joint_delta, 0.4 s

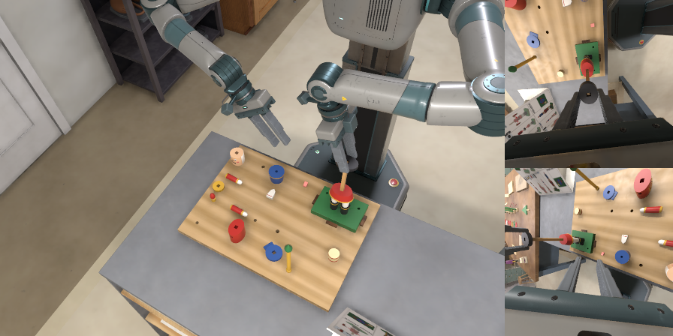R joints 76 50 -89 123 -90 51 -112, 497 -79 1078, 1 61 -79, 0 -79 -61, 36. L joints 99 25 -100 115 94 -98 0, 515 135 1139, 1 31 -95, -100 -1 -1, 42. Torso joints 868. Base. Camera 1194 330 2101, -46 -34 -82, -51 86 -7

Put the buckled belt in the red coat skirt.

L481498489499478510504490 B500500500
